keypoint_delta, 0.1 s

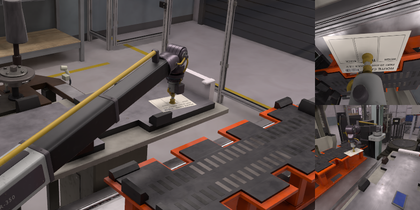R 98 745 1578, 0 100 0, 75 0 66, 0. Camera 1847, 2 43 90, 100 -6 0

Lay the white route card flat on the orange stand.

R546497469500500499500500499
